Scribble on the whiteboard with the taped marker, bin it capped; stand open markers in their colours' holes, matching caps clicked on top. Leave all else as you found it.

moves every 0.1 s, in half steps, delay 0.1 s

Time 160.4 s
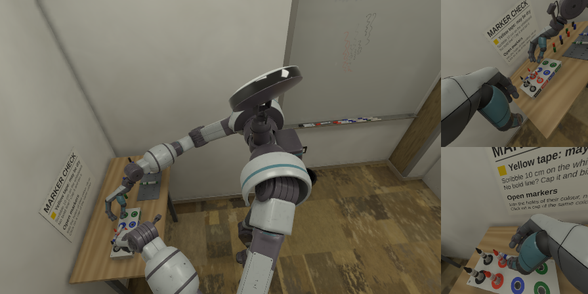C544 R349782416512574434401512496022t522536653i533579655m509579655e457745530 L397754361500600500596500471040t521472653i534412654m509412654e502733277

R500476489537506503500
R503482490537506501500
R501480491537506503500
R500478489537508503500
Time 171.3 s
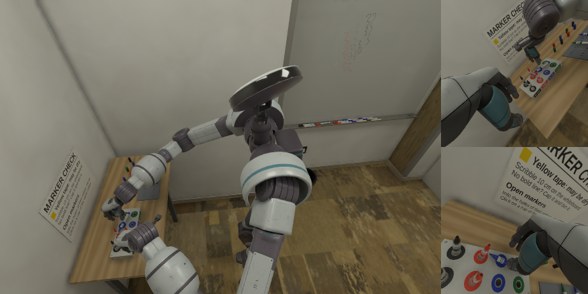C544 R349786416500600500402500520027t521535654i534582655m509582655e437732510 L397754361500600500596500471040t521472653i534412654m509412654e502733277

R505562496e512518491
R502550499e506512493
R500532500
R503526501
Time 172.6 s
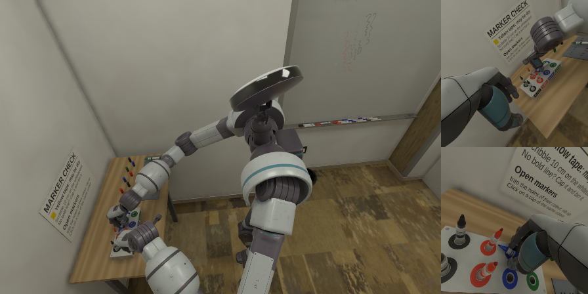C544 R350800416500600499402501520020t521536654i534577655m509577655e441738507 L397754361500600500596500471040t521472653i534412654m509412654e502733277

Rt501508500i500494500m500494500
Rt501509499i500493500m500494500
Rt501505499i500497500m500497500
Rt501511497i499496498m499497498
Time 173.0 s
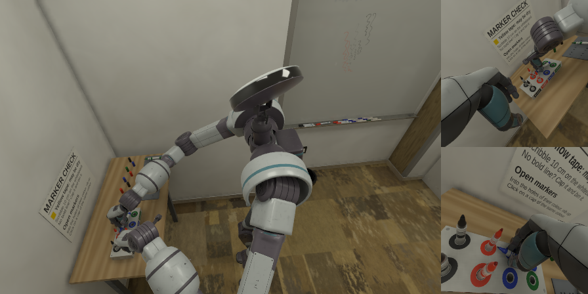C544 R350800416501600499402501520011t521539655i534571656m509571655e441738507 L397754361500600500596500471040t521472653i534412654m509412654e502733277

Rt502517495i498494497m499495497
Rt502523493i498492496m499493496
Rt502521493
R499504503t502521493i498491497m499492496
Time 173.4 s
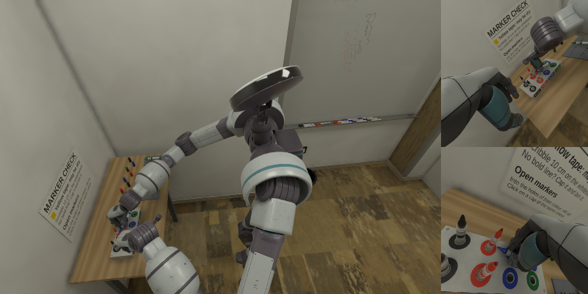C544 R350800416500600499402501520009t521540654i534570655m509570655e441738507 L397754361500600500596500471040t521472653i534412654m509412654e502733277

R499500503
R498494501t502520494
R498486501
R500478500
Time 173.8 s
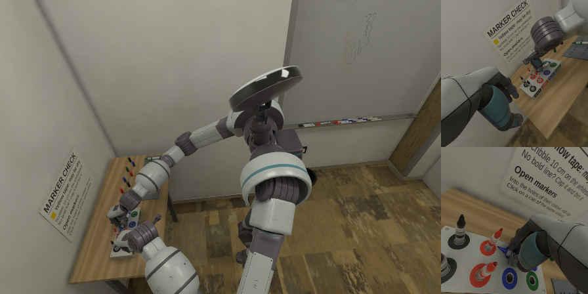C544 R350799416500600499402500520009t521541654i534570655m509571655e440738508 L397754361500600500596500471040t521472653i534412654m509412654e502733277

R501478502
R500486500
hold
hold
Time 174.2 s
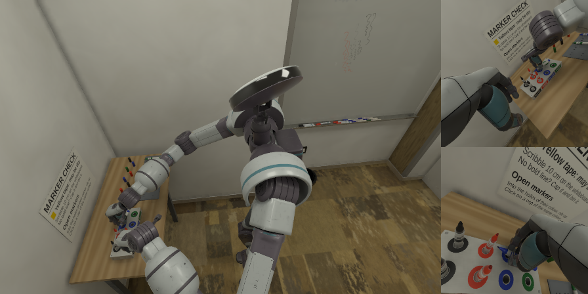C544 R349795416500600499402500520009t521541654i534570655m509570655e440736508 L397754361500600500596500471040t521472653i534412654m509412654e502733277

hold
R500486500496498500500t502519495m500492497
R501476502490498497500t502517495i499492497m500493497
R500476506478496494500t502515496
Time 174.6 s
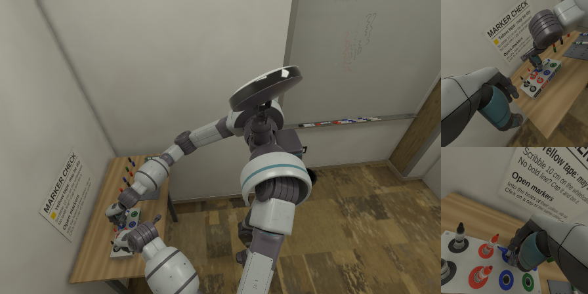C544 R349794416500600498402500520009t521541654i534570655m509570655e440736509 L397754361500600500596500471040t521472653i534412654m509412654e502733277

R499486509469494491500t502514496i499493498m499494497e517500543
R497490510464494490500
R498488507463494493500t501513496i498494498
R498490507463494493500
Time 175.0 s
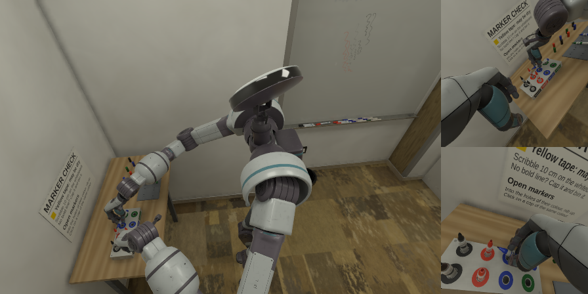C544 R349790416506598479402509515009t521541654i534570655m509571655e443736517 L397754361500600500596500471040t521472653i534412654m509412654e502733277

R499490509463496493500t501512497
R499488509461496494500m500495498
R499490509461494494500
R498490507462494496500e527512530
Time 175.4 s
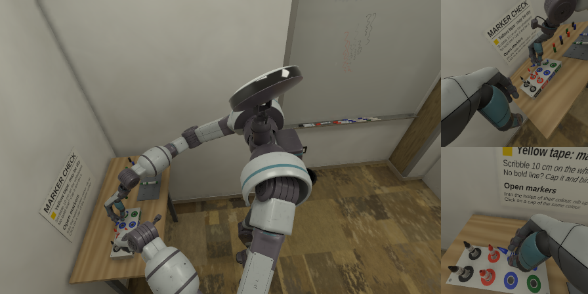C544 R349787416512588454402517508009t520540654i534570655m509571655e449739524 L397754361500600500596500471040t521472653i534412654m509412654e502733277

R498490507461496498500
R498490507461498498500
R498490507461498498500
R499490509461498500500
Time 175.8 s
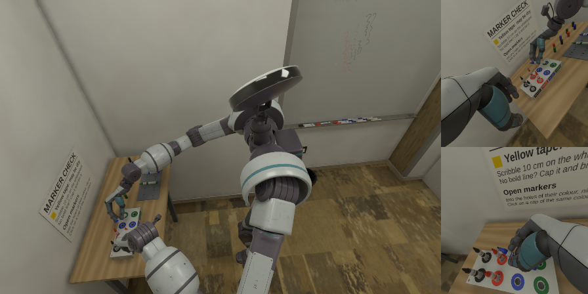C544 R349783416516571432402521499009t520540654i534570655m509571655e455743529 L397754361500600500596500471040t521472653i534412654m509412654e502733277

R501490508461500500500
R500488506460502503500
R500488506461502505500
R501492508462502506500
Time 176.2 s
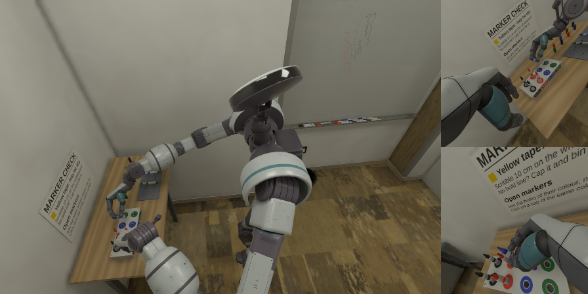C544 R349779417516550415402519492009t520541654i534570655m509571655e461748531 L397754361500600500596500471040t521472653i534412654m509412654e502733277

R501496508462504506500
R502512506462506508500
R503526501465508509500
R504534499465512509500
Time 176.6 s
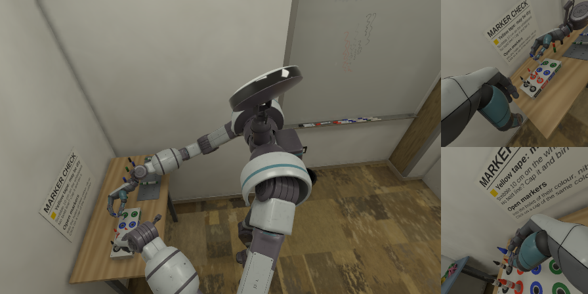C544 R349777419512525404401511491009t520541654i534570655m509571655e470760525 L397754361500600500596500471040t521472653i534412654m509412654e502733277

R504532499466512511500
R506528498474510510500
R503518497484508508500
R502510499491506504500
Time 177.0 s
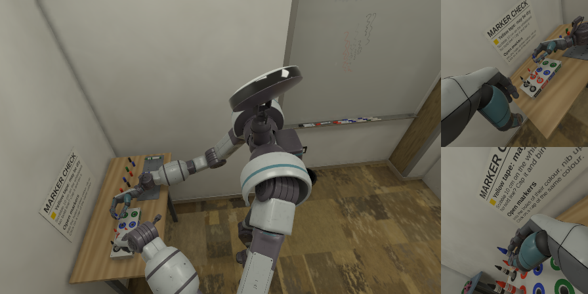C544 R349782419503504400400502497009t520541654i534570655m509571655e481773508 L397754361500600500596500471040t521472653i534412654m509412654e502733277

hold
hold
hold
R493498498499500496500
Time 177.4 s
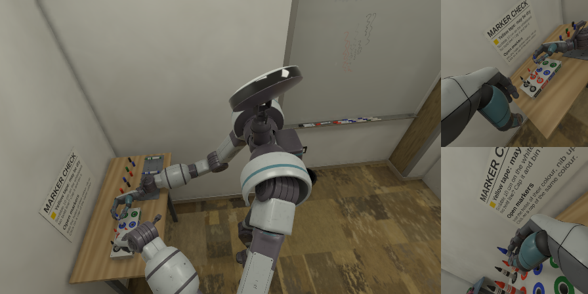C544 R349783419501500400400500499009t520541654i534570655m509571655e484775504 L397754361500600500596500471040t521472653i534412654m509412654e502733277

R487498499498500494500
R489502500499500496500
R498510501
R500510500
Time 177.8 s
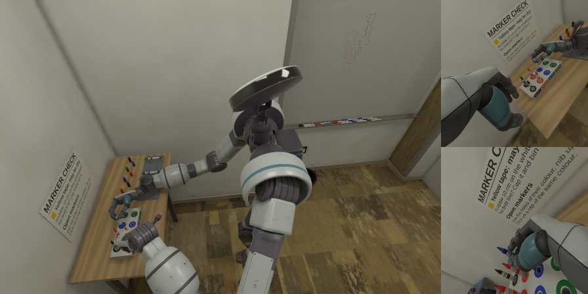C544 R347783419501499400400503499009t520541654i534570655m509571655e482775504 L397754361500600500596500471040t521472653i534412654m509412654e502733277

R500508500
R500510500
R501516502
R500520500
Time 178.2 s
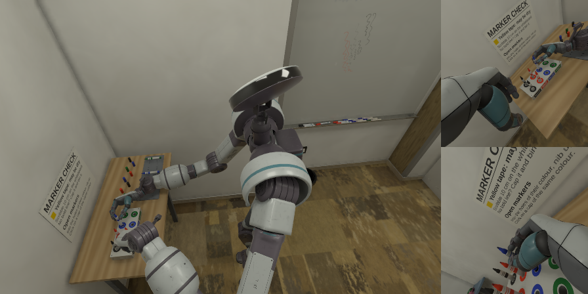C544 R347785419501499400400503499009t520541654i534570655m509571655e482775502 L397754361500600500596500471040t521472653i534412654m509412654e502733277

R500522500502500499500
R500524500508500499500
R500522500513500499500
R500518500513500501500
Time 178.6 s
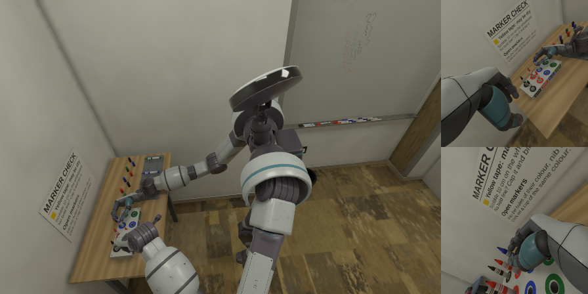C544 R347790419501501400400503499009t520541654i534570655m509571655e482775501 L397754361500600500596500471040t521472653i534412654m509412654e502733277

R500514500511500500500
R500508500506500500500
hold
Rt501507498i499496499m500497499
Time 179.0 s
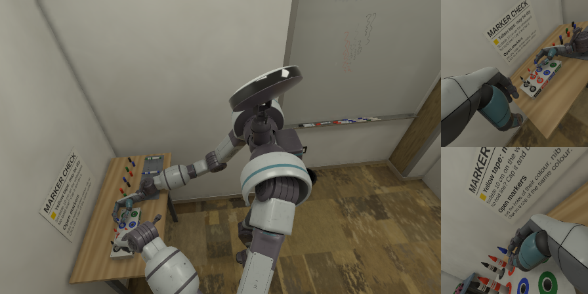C544 R347794419501508400400503500007t520542654i533569655m509569654e481774504 L397754361500600500596500471040t521472653i534412654m509412654e502733277

hold
Rt501504499i500498499
Rt500502500i500499500m500499500
R500498496t500501500i500501500m500501500
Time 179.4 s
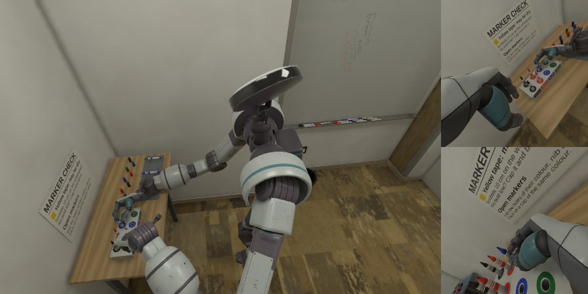C544 R347794420501509400400503500003t520544653i533568654m509568654e481774504 L397754361500600500596500471040t521472653i534412654m509412654e502733277

Rt500499500e495496504
Ri500502500m500502500
Rt500499500m500502500
Rt501497500i500504500m500504500
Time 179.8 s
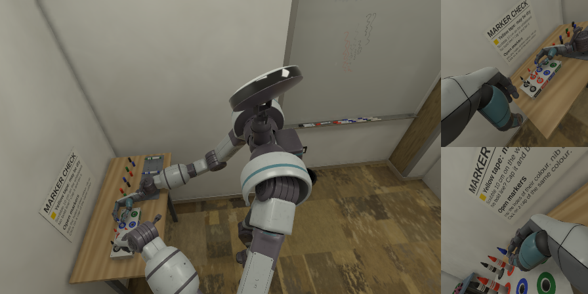C544 R347794420501509400400503500006t520543654i533569654m509569654e481774505 L397754361500600500596500471040t521472653i534412654m509412654e502733277

Rt501493500i500508500m500507500
Rt502489499i500511500m500511500
Ri500510500m500510500
Rt501496500m500507501
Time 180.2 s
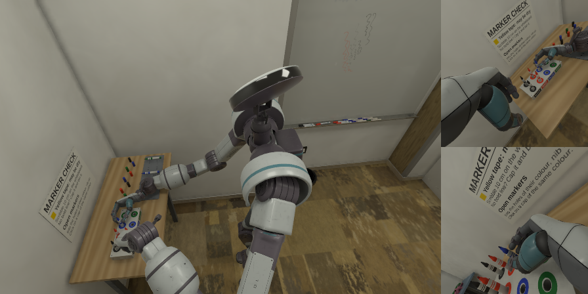C544 R347794419501509400400503499019t521536653i533576654m509576654e481774505 L397754361500600500596500471040t521472653i534412654m509412654e502733277

hold
hold
Rt500501500
R500498504
R500482517
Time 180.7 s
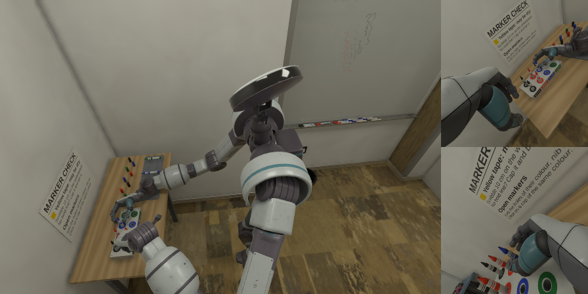C544 R347794419501509400400503499030t522532653i533582654m509583655e481774505 L397754361500600500596500471040t521472653i534412654m509412654e502733277

R500464532503498497500
R503456551512498487500
R504460565522500479500
R509472572527502475500
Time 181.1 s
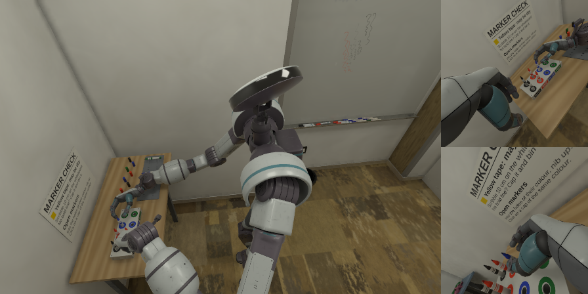C544 R347787425502512401400507499029t522533653i533583654m509583655e480770516 L397754361500600500596500471040t521472653i534412654m509412654e502733277

R510480569526502473500
R509484567526502473500e472408605
R508486565528504474500
R509490567528506474500
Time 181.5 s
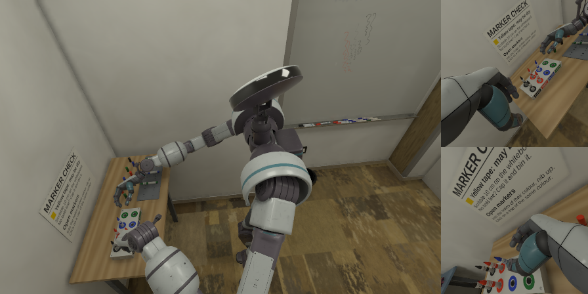C544 R350784440504530405404527504029t522533653i533583654m509583655e475751542 L397754361500600500596500471040t521472653i534412654m509412654e502733277

R510490569528508474500
R510490569529510476500
R510488569530512478500i501501500
R512492568530514478500
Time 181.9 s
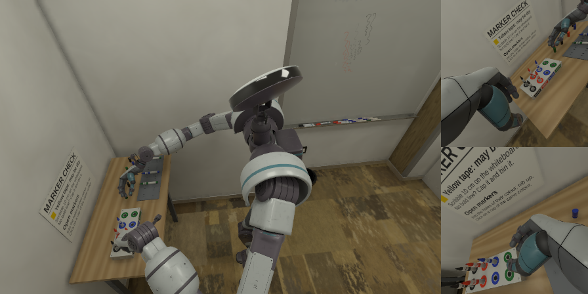C544 R352782456505549413411542518029t522533653i533583654m509583655e473737555 L397754361500600500596500471040t521472653i534412654m509412654e502733277

R511490567528514478500
R510490565529514480500
R510492565529516482500
R510492565529518482500
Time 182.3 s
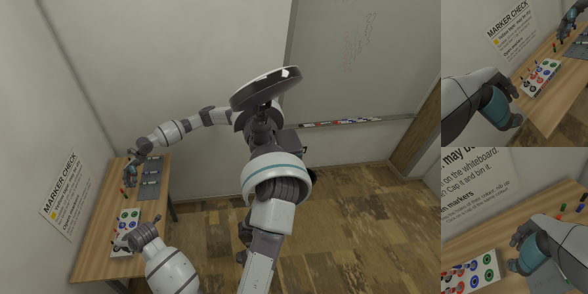C544 R354782471505565425421549538030t522533653i534583654m509583655e472728562 L397754361500600500596500471040t521472653i534412654m509412654e502733277

R510492565529520482500e488464513
R511492560528520485500
R511492560529520486500
R513494560529522486500
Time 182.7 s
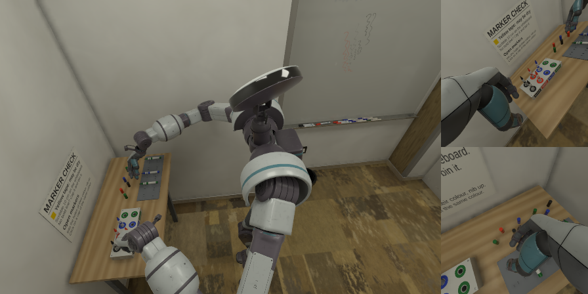C544 R356780486502579439435547559030t522533653i534583654m509583655e471720565 L397754361500600500596500471040t521472653i534412654m509412654e502733277

R512494558530524488500
R510496554530522488500
R510496552528522489500
R510498552529524491500
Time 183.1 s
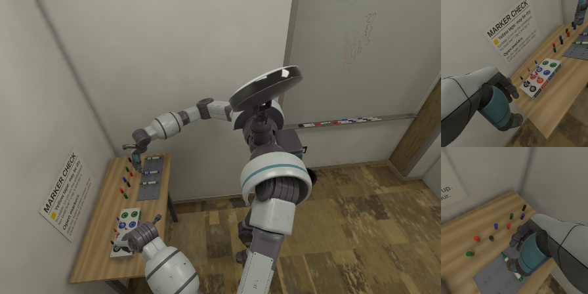C544 R359780501500591458451537579030t522533653i534583654m509583655e469717566 L397754361500600500596500471040t521472653i534412654m509412654e502733277

R510500552529524491500e481490490
R511504549529524491500e480492488
R510510548529524493500e479498485
R508524538529526493500
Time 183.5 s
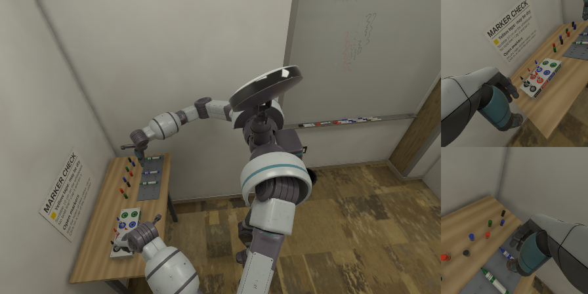C544 R361779514499597477469521593030t522533653i534583654m509583655e466715565 L397754361500600500596500471040t521472653i534412654m509412654e502733277

R506534526528524494500
R501534508522518496500
R499528498516512496500
R500516494
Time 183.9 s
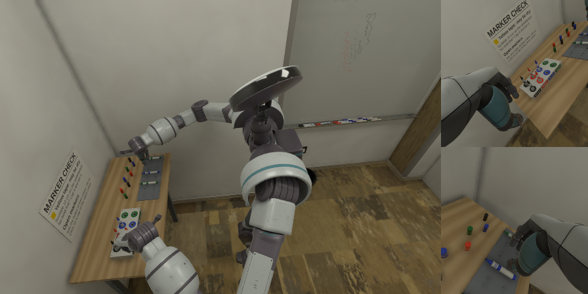C544 R362785521499600496486503599030t522533653i534584654m509583655e461718559 L397754361500600500596500471040t521472653i534412654m509412654e502733277

hold
R500502500500500500500
hold
hold
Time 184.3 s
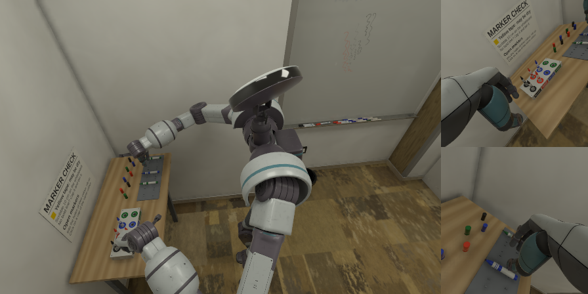C544 R362787521500600500488500599030t522533653i534584654m509583655e460719557 L397754361500600500596500471040t521472653i534412654m509412654e502733277

hold
R499500498
hold
hold
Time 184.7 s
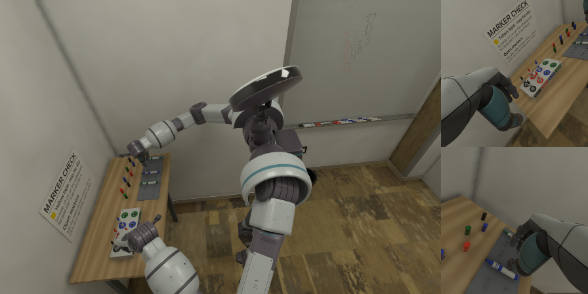C544 R362787521500600500488500599030t522533653i534584654m509583655e460719557 L397754361500600500596500471040t521472653i534412654m509412654e502733277

hold
R498528490500502500500
R498556479500504500500t500504499i499499500m500498499
R499574475500504500500t500501500i500499500m500498500
R496570480501504502500t500501500i499500500m500499500e491526471
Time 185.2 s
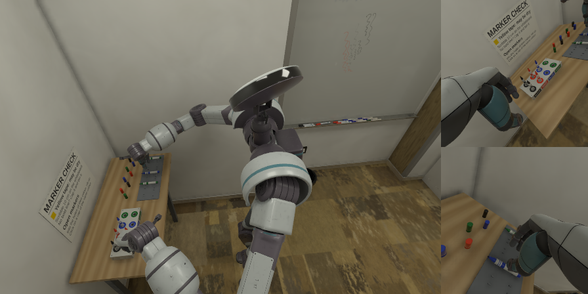C544 R362793519500600499490501599029t522533653i534583654m509583654e459722554 L397754361500600500596500471040t521472653i534412654m509412654e502733277

R498560490t500503500i500499500m500498500
R501548497t499500500m500499500
R503536501500500500500t500501500
R500522500t500499500i500499500m500501500
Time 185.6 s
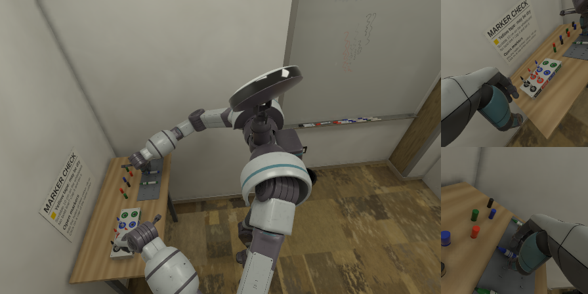C544 R361807516500600500492500600025t522536653i533582654m509581654e458727549 L397754361500600500596500471040t521472653i534412654m509412654e502733277

hold
hold
Rt500499501
hold
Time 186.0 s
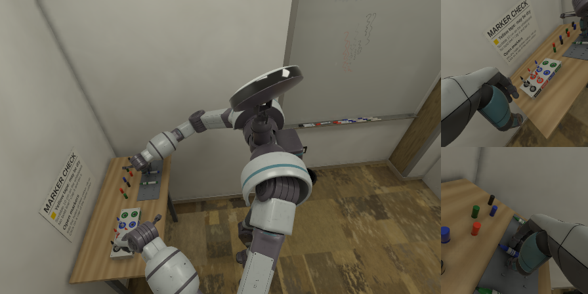C544 R361809516500600500492500600025t521536653i533582654m509581654e458729548 L397754361500600500596500471040t521472653i534412654m509412654e502733277

R500504500i500499500m500499500
R500506500t500503500i500496500m500495500
Rt500505500
Ri500496500m500495500
Rt500505500i500501500m500500499
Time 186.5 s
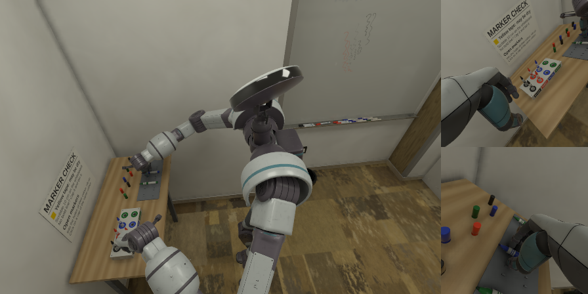C544 R361809516500600499492501600021t521537654i534579655m509578655e458729548 L397754361500600500596500471040t521472653i534412654m509412654e502733277

Rt500506500i500501500
Rt500507500m500501500
Rt500507499
Rt501508499m500501500
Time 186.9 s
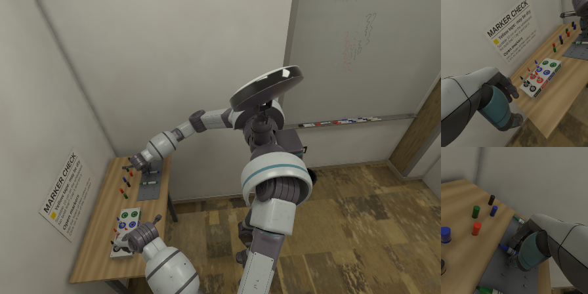C544 R361809515499600499492501600018t521540654i534579655m509579654e458729548 L397754361500600500596500471040t521472653i534412654m509412654e502733277

Rt501508499
hold
Rt500506499
Rt500503499
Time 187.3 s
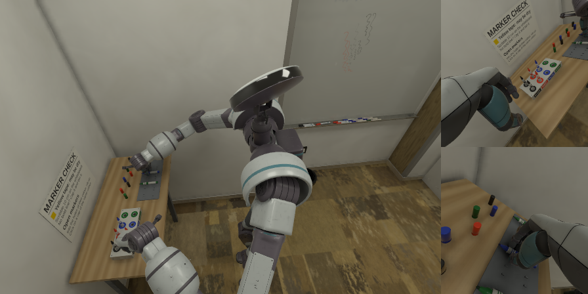C544 R361809515499600499492501600013t521546654i534579655m509580654e458729548 L397754361500600500596500471040t521472653i534412654m509412654e502733277

Rt501507497i500497499m500497499
R500506506t502513495i499493498m499494498
Rt502517494i499491497m499493497
R500504506i499492498
